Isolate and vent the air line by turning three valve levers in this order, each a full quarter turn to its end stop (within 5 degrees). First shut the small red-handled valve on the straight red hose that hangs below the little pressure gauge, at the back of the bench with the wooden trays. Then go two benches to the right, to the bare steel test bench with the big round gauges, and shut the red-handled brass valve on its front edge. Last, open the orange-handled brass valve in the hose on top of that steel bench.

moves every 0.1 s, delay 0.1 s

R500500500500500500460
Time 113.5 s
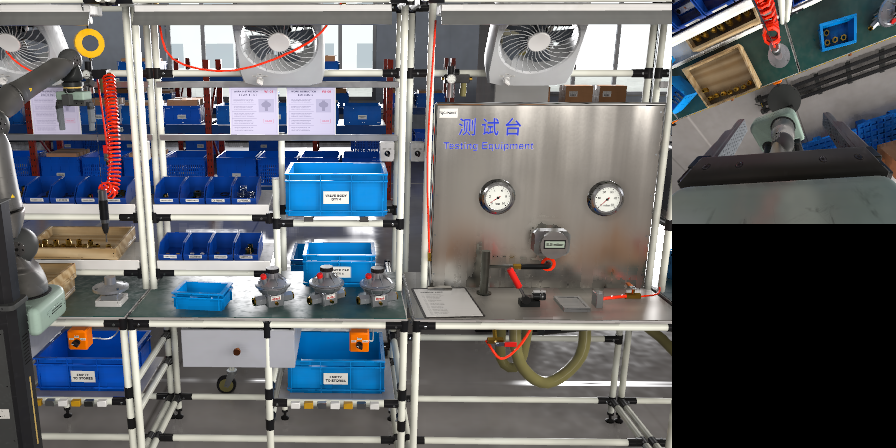C514 R276565835501600500596499471110e236553767

R498502506501496498460
R496506516504490494460
R494508522506486491474
R493508523506485491500
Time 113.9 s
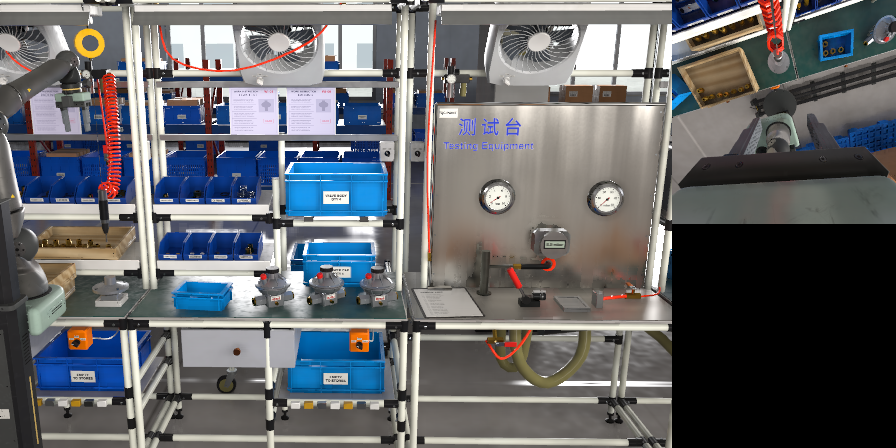C514 R275566839506600505598495481049e235553767

R493507523505484491500
R493507523505484491500
R492507523506485491500
R493507522506485491500
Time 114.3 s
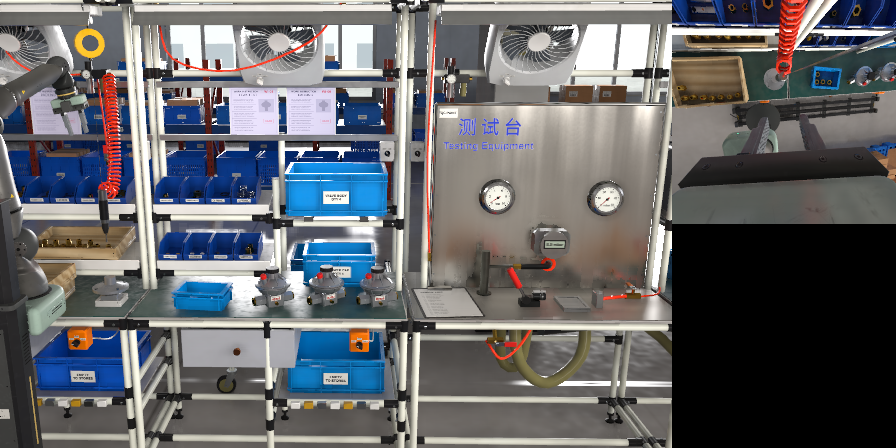C514 R271570849518597515598482504043e232553765

R493507523505484491500
R493508523505484491500
R493507522505485491500
R493506522505485491500
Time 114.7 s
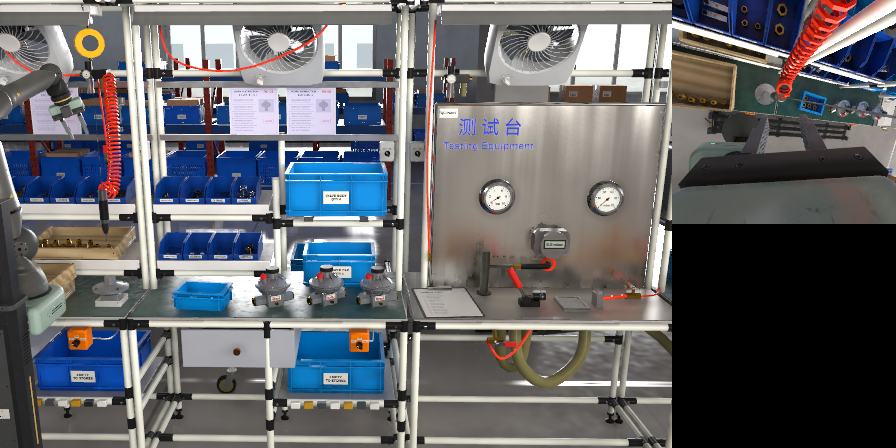C514 R268573859526593528591467525043e230554763

R493507522505485491500
R492507522505485491500
R492506521505484491500
R492506521504484491500
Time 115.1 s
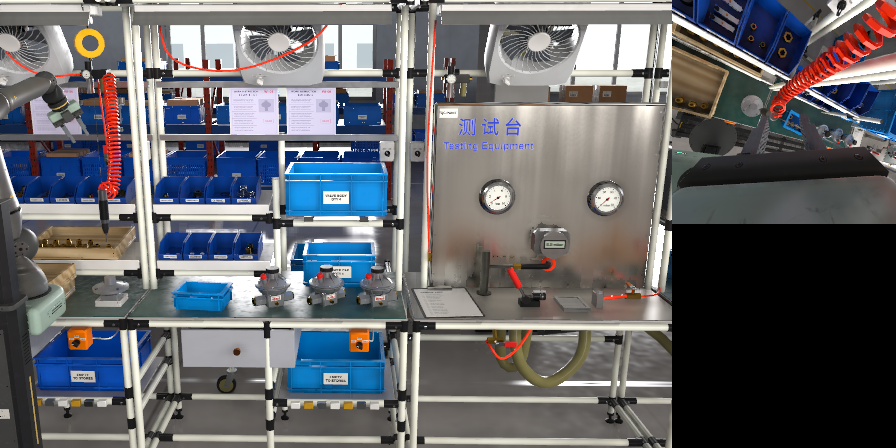C514 R265576869530586540578453542043e229554762

R492506521504485491500
R492506521504485491500
R493506520504484490500
R493506520504484490500
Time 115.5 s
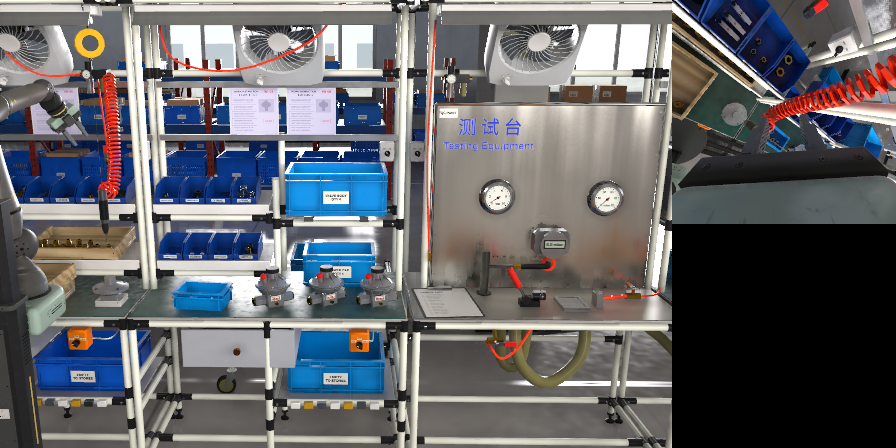C514 R261579880531578554555439557043e229554761

R492507520504485491500
R492506519504485491500
R492506519503485490500
R492506518503485490500
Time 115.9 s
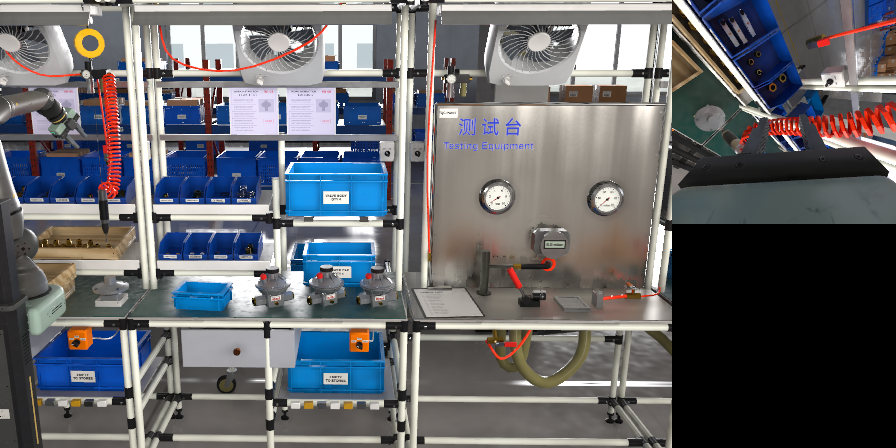C514 R258581887529572564535430563043e231553761

R492506518503484490500
R493505517503484490500
R493505517503485490500
R492506516503485490500
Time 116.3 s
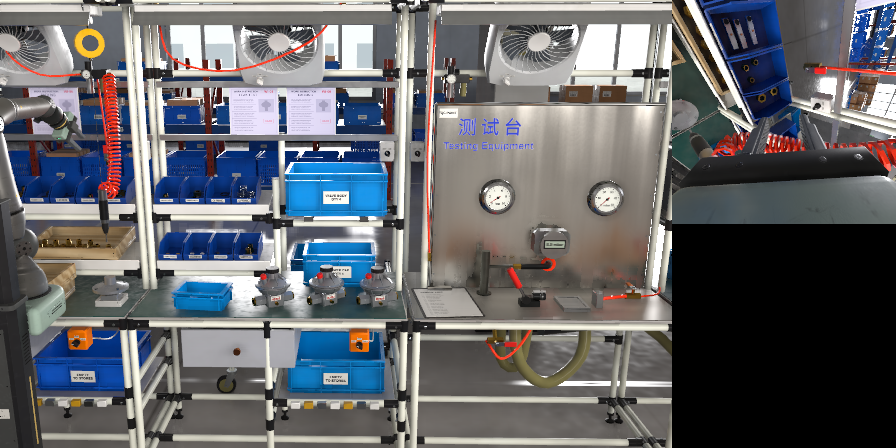C514 R255584895523565573508424565043e234553762

R493506515503485490500
R493505515502485490500
R493505514502485489500
R494505513502485489500
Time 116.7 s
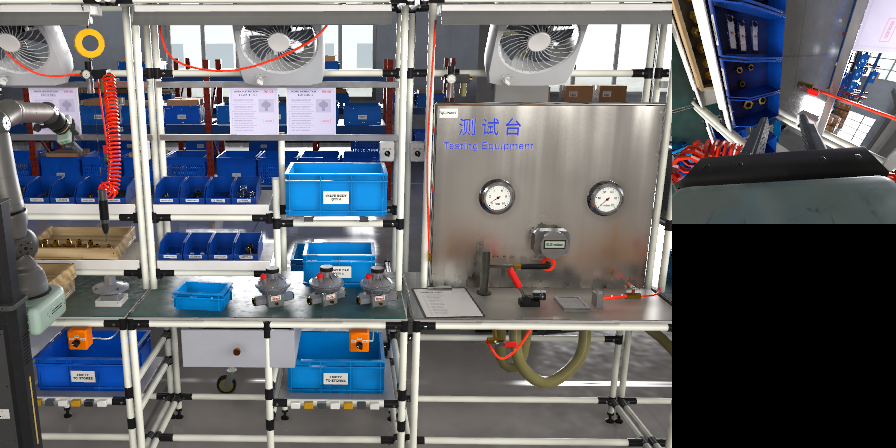C514 R251587903514558580477423560043e239552765

R494504512502486489500
R495504511501486489500
R495504509500485489500
R496504508500485489500
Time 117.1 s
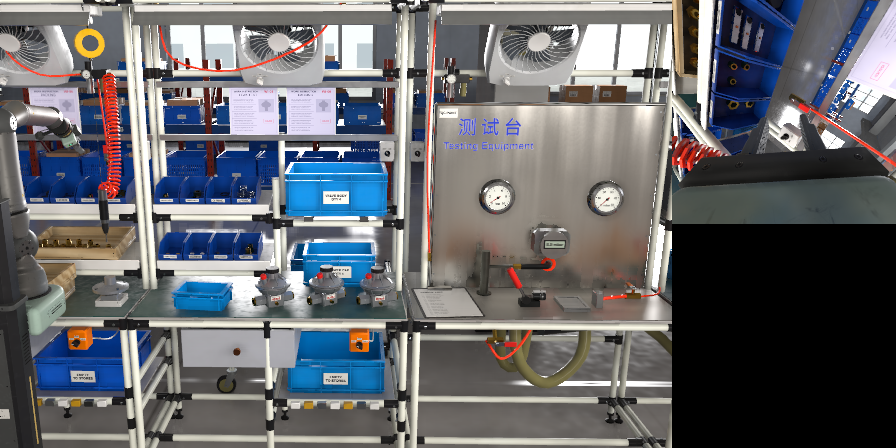C514 R249589907506556583452429551043e242552768

R497503506500486488500
R499503504499486488500
R500502502498486488500
R502501500497486489500
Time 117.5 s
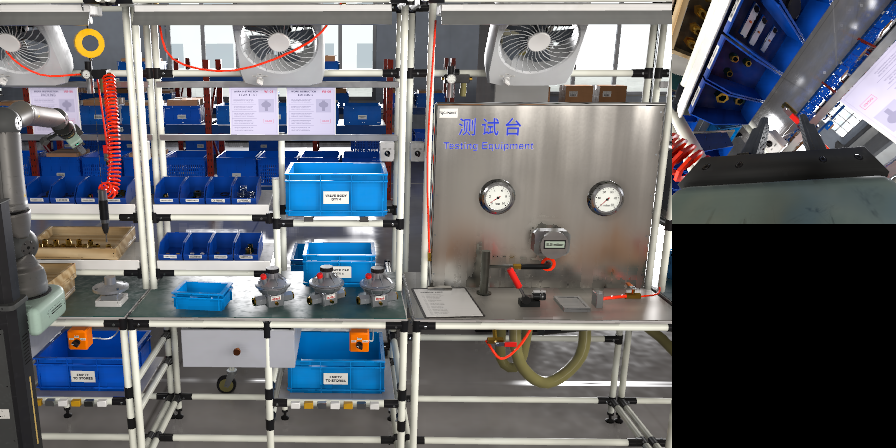C514 R248590909499556583433438541043e244552770

R504500500496486489500
R506500501495487488500
R507501507495488487500
R507501515495489486500
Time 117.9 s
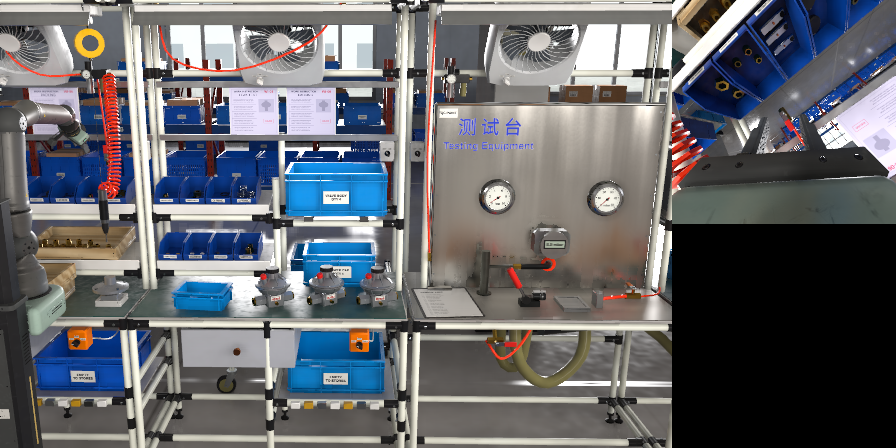C514 R251590910493563577414457527043e248553775

R506502524496491484500
R504504532498493483500
R501505537499494483500
R500506539500495483500
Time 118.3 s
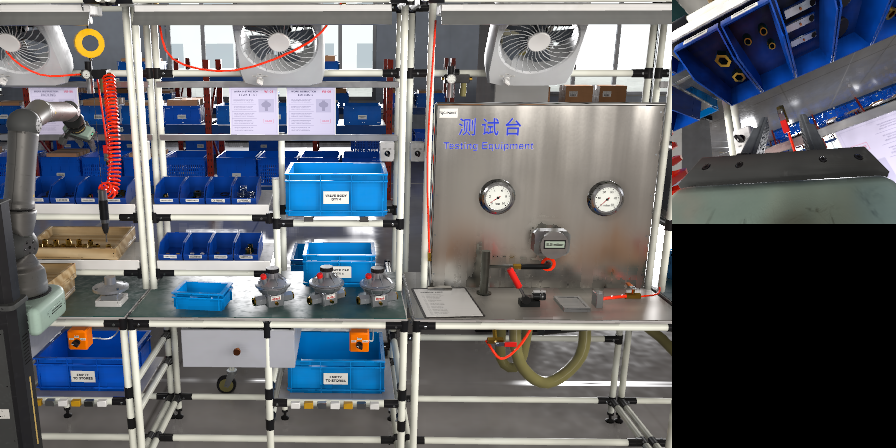C514 R253591921499567574404478519043e253554785

R499506535500496485500
R498504526500498488500
R499502516501499493500
R499501508501499496500
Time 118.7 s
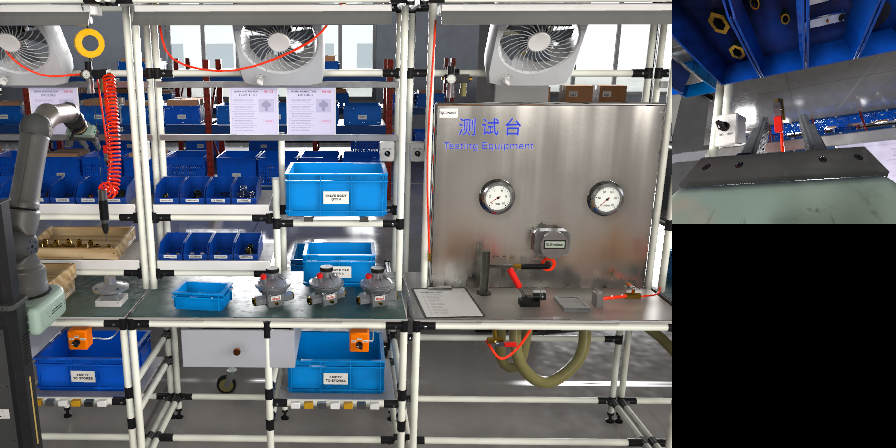C514 R252594935509567573401498514043e255559801

R501500503
hold
hold
R507503509500497500500
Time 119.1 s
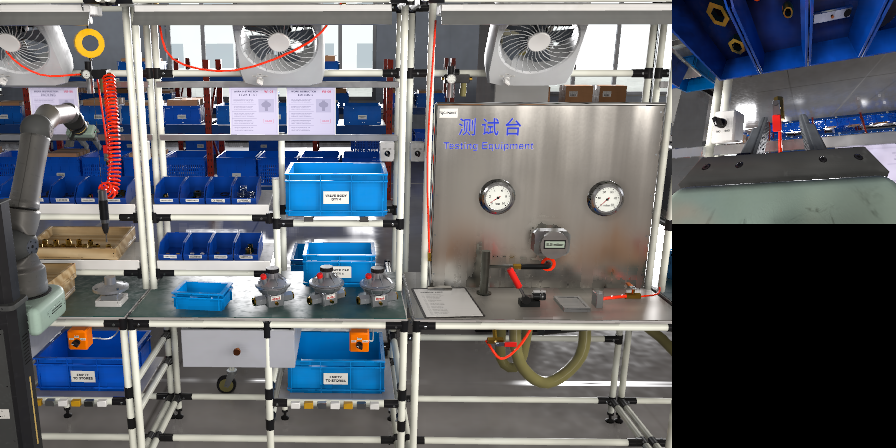C514 R252594936510567574401500513043e255560803

R514506518500494500500e517510517
R516508524500494501500
R511505525501495501500
R506504524501497500500
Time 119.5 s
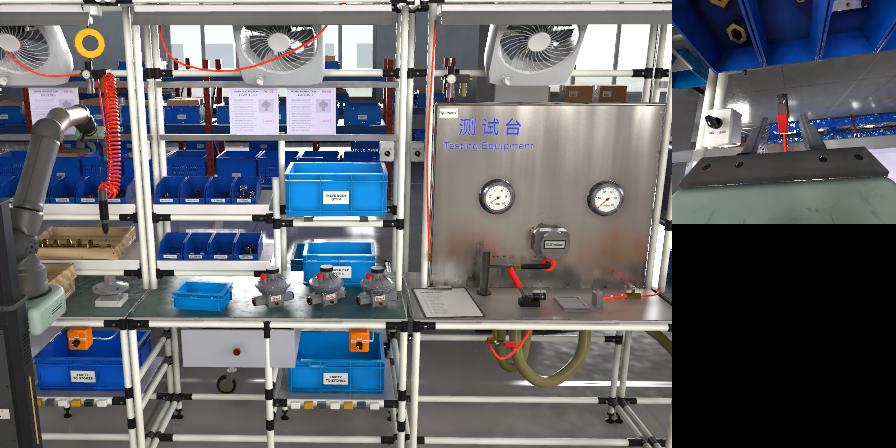C514 R257596944504567574400500506043e260564809

R505504522500498500500
R502502516
R501501511
R500500505
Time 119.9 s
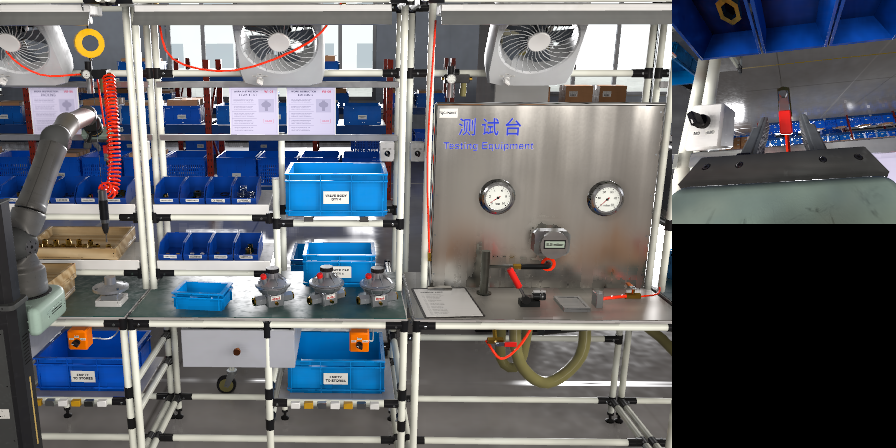C514 R259598953502567574400499503043e263570819

hold
R500500500
R500500500500500500460
R500500500500500500460
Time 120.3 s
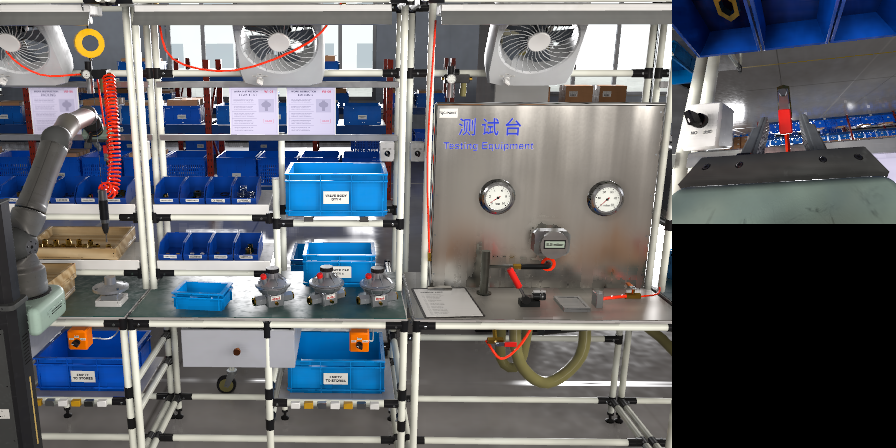C514 R259598953502567575400500503041e263571820

R500500500500500500474
hold
R501500500500500499500
R499500500500500492500
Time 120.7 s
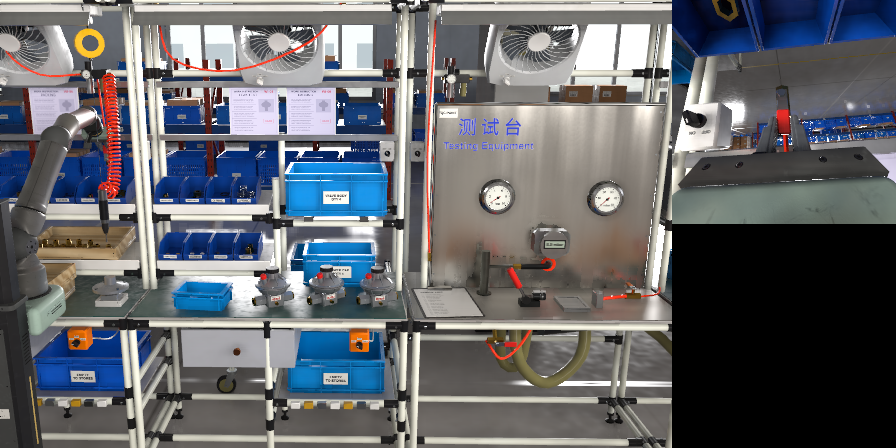C514 R258598953502567575400500502018e262571820

R496500500500500484500
R495500500500500481500
R495501500500500481500
R495502500500500481500
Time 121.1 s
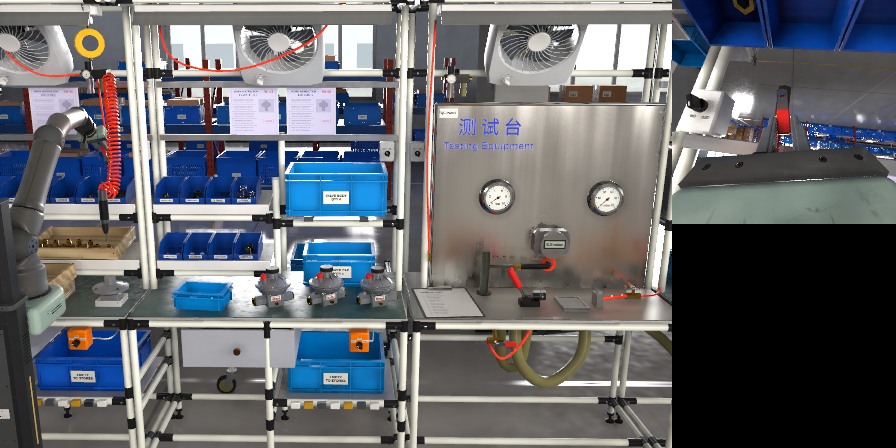C514 R256598954517565574403522503017e256571820

R495502500500500481500
R496503500499500481500
R496503500499500481500
R496504500499500481500
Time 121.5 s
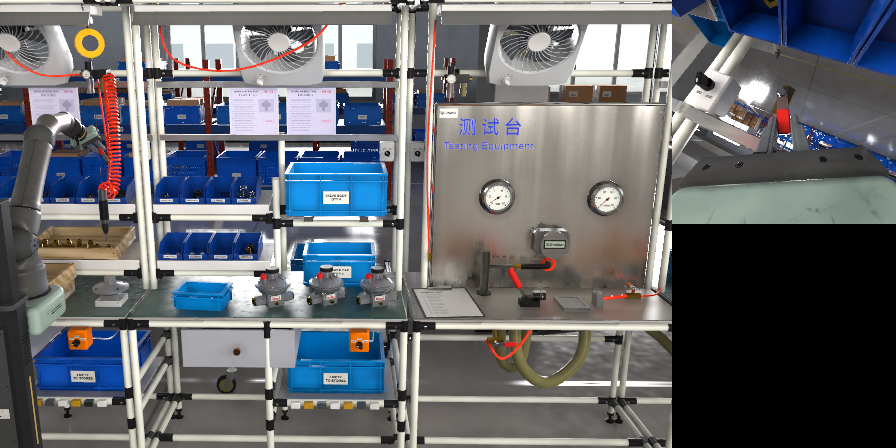C514 R253599954535557574413550503017e248570821

R496504500499500481500
R497505500499500481500
R497505500499500481500
R498505500499500481500
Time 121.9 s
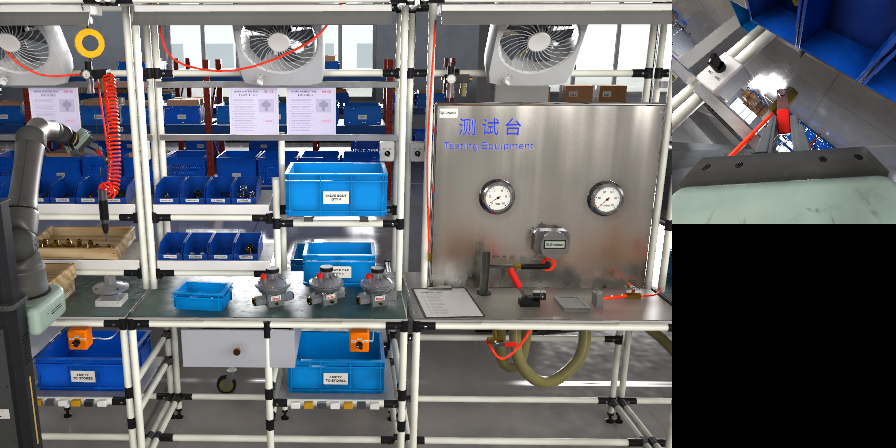C514 R251601954550545574431572502017e241571821

R498506500499500481500
R499506500499501481500
R499506500499501481500e491506506
R500506500499501481500
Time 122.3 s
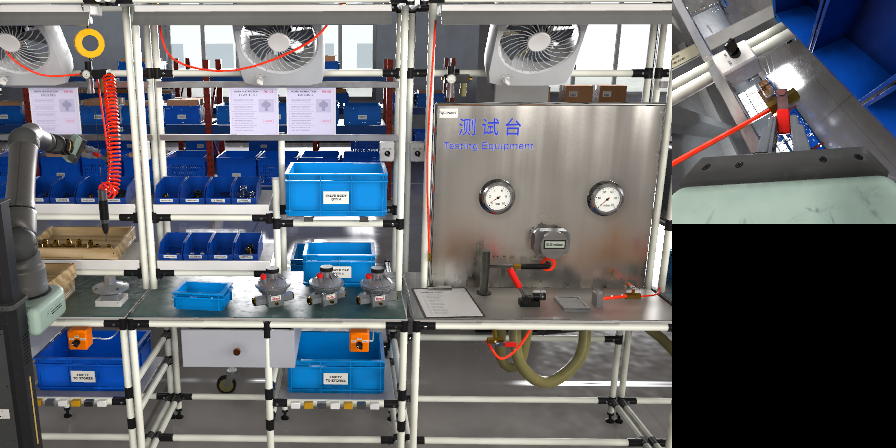C514 R249603954561529574455589502017e234573823

R500506500499501481500
R501507500499501481500
R501506500499501481500
R502506500499501483500
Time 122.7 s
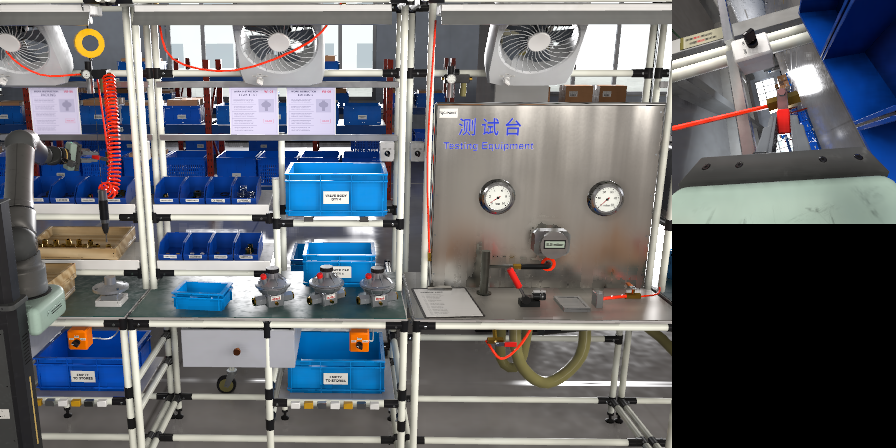C514 R248606954567511574482598501017e230575825

R502505500499501487500
R503503500499501490500
R503502500499501493500
R503501500
